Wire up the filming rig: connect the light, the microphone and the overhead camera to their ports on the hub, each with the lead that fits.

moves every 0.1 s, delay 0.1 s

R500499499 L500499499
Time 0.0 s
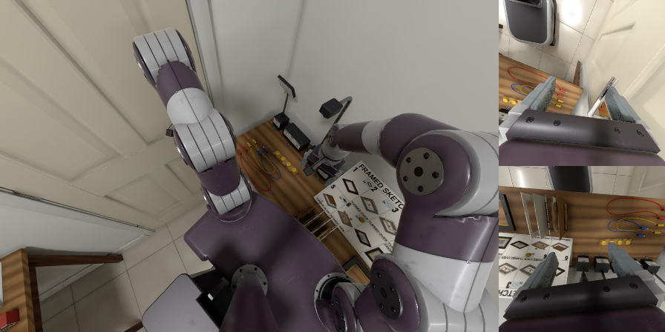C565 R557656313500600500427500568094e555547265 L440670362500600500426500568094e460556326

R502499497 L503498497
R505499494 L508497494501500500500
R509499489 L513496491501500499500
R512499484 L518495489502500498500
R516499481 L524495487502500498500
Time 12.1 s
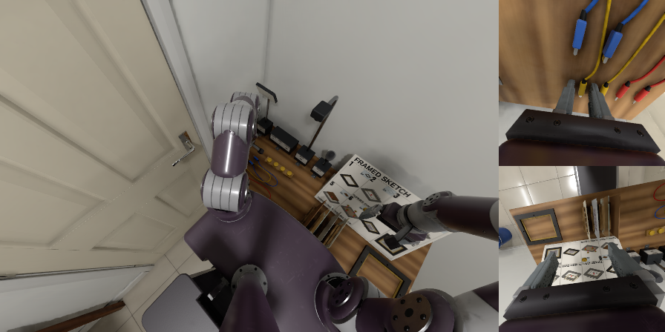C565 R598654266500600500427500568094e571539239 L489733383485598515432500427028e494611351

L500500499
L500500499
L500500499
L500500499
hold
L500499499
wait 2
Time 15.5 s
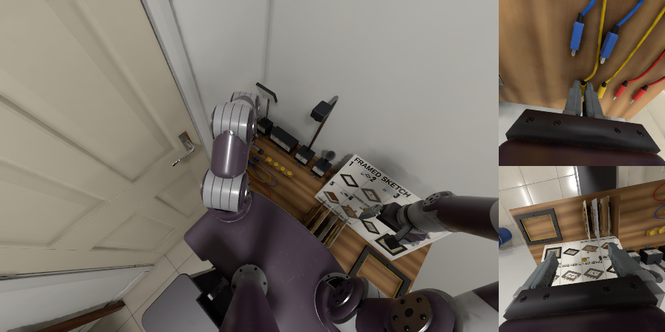C565 R598654266500600500427500568094e571539239 L489731382485598515430500428010e494608350

L503475499500506500500
L504473499500507500500
L504474499500508500500
L505480500499511500500
L506487500499514500500
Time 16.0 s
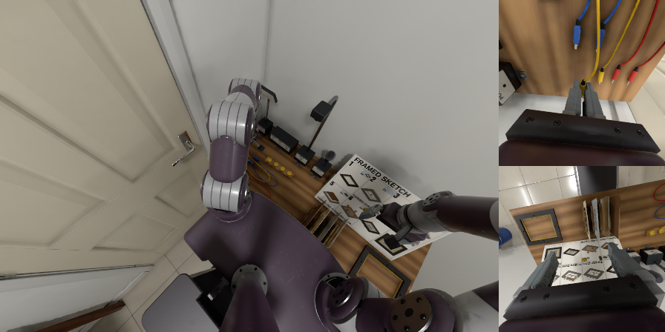C564 R598654266500600500427500568094e571539239 L491718382487598517421501438010e494597349

L508490499500515500500
L509491499500515500500
L510492499500515500500
L511493498500515500500
L511493498500515500500
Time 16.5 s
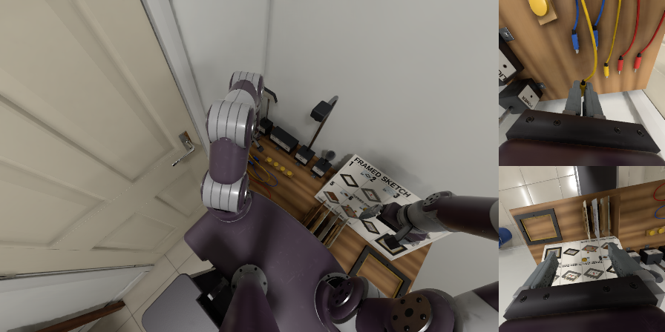C565 R598654266500600500427500568094e571539239 L496713382492598520407500463010e495592348

L511493499500515500500
L512495499500515500500
L513496500500515500500
L512496500500516500500
L511497499500516500500
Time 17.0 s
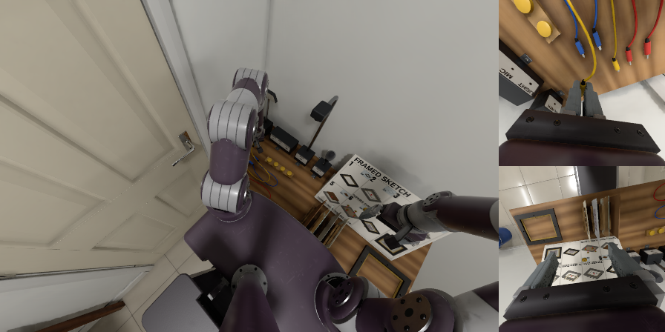C565 R598654266500600500427500568094e571539239 L503711382498598521400500492010e498589348

L512498501500515500500
L512499501500515500500
L512501501500515499500
L512503502500515499500
L511504503500515500500
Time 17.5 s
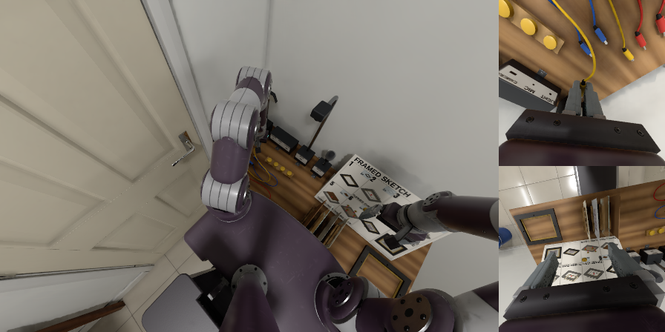C565 R598654266500600500427500568094e571539239 L510711383505598520403500525010e501589349

L511506504501515500500
L512508505501515500500
L512510505500515500500
L513513506500515500500
L514514506501515499500
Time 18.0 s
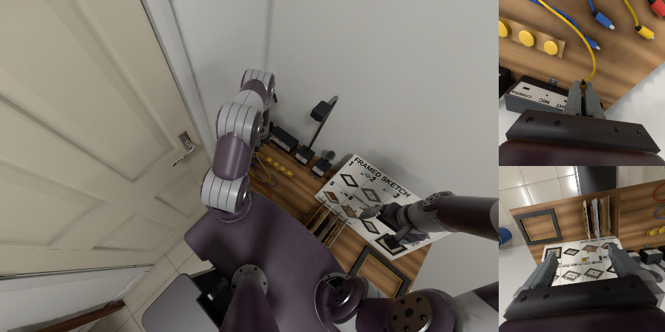C565 R598654266500600500427500568094e571538239 L516716386510598518413500550010e503593353

L512513506501513499500
L509511505500511500500
L507507504500508500500
L505505503501505500500
L502502502501503500500
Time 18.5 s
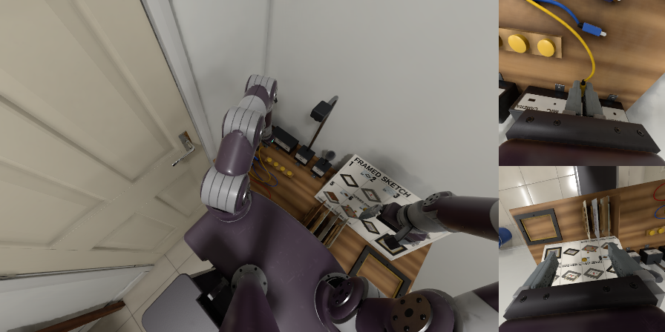C565 R598654266500600500427500568094e571538239 L522723389514598516426500567010e506601357

hold
hold
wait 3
L501499500
L502499501
L502499502
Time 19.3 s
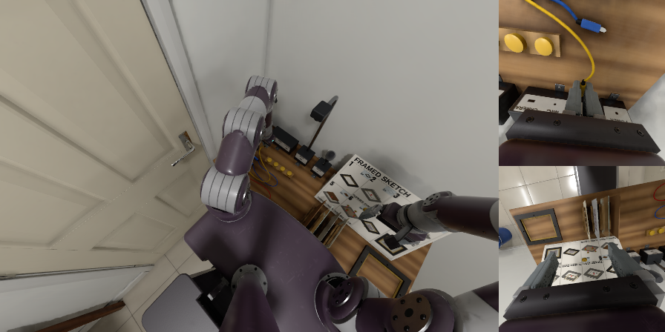C565 R598654266500600500427500568094e571538239 L522724389514598516427499568010e506602357

L503499503
L504499504
L503499504500501499500
L503499504
L503499503
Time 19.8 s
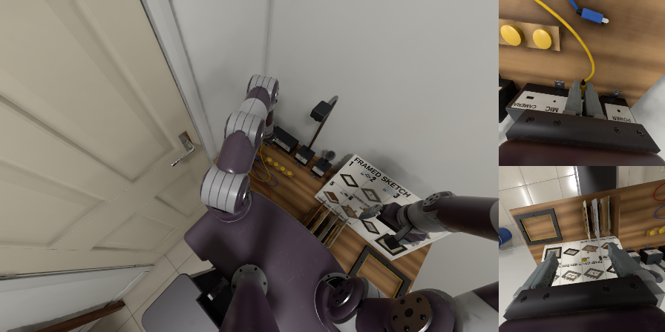C565 R598654266500600500427500568094e571538239 L524724392515598515427500569010e507603359

L503499503
L504499504
L503499503
L502498502
L502499501
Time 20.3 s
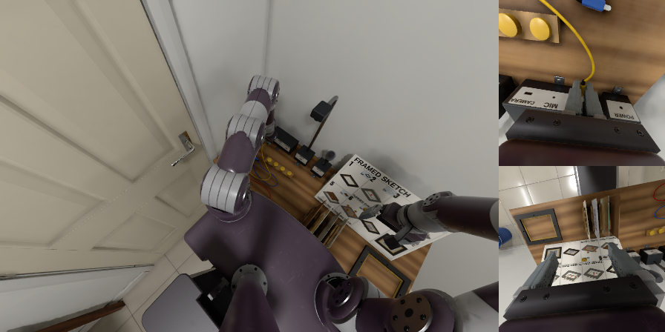C565 R598654266500600500427500568094e571538239 L526724394515598515427500569010e508603359

L502499501
L501499501
hold
L500499500
L501499501
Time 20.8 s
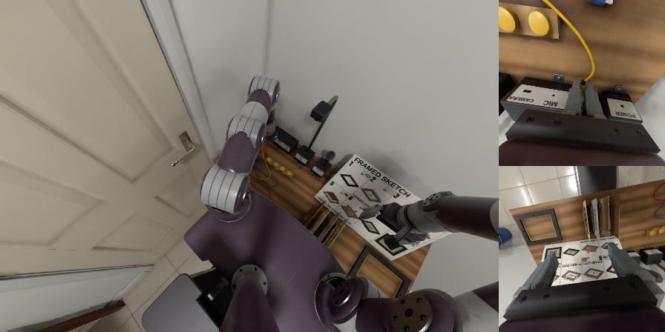C565 R598654266500600500427500568094e571538239 L527724395515598515427500569010e509604359

hold
L501499500
L501499500500500500500
hold
L501499500
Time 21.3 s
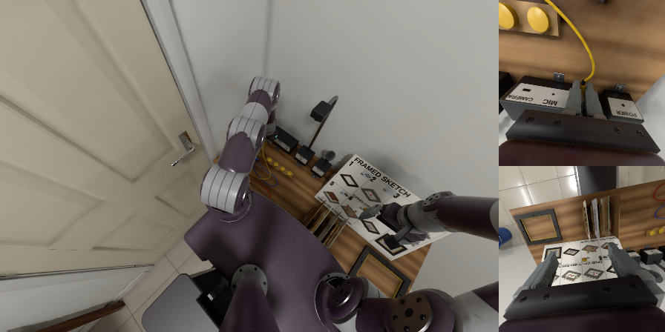C565 R598654266500600500427500568094e571538239 L527724396515598515427500569010e509605359

hold
L501498501
hold
L501499502
L498500500
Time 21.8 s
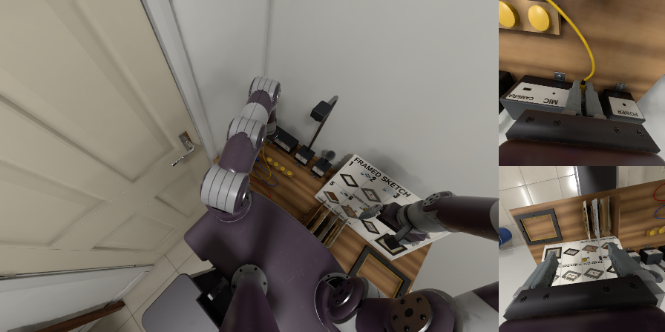C564 R598654266500600500427500568094e571539239 L528724396515598515428501569010e509605360

hold
L498499499
hold
hold
hold
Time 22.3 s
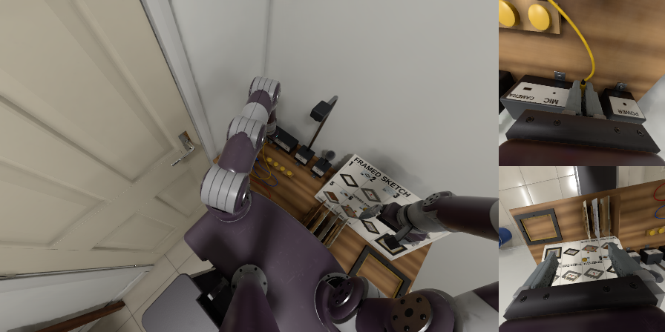C565 R598654266500600500427500568094e570538239 L528724396515598515428500569010e509605359

L499499501
L501499503
L502499505
L503499506
hold
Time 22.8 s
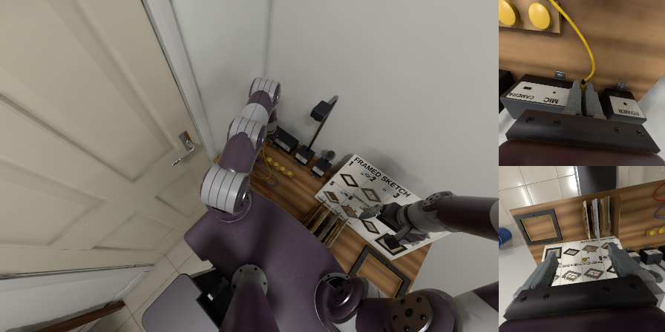C564 R598654266500600500427500568094e571539239 L529724397515598514428501569010e510605360

L502499505
L503499506
hold
L503499506
L504499507
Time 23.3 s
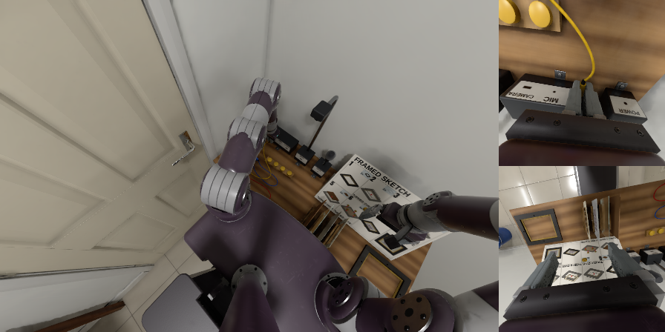C564 R598654266500600500427500568094e571539240 L529724398514598514428501569010e510606360

hold
L502499505
L503499506
hold
hold
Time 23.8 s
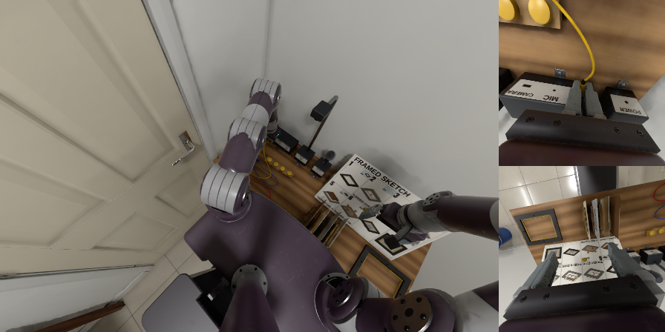C564 R598654266500600500427500568094e571539240 L530724398514598514428501569010e510606360

hold
L501500503501500500500
L502500505
L503500505502500499500
L502500505
hold
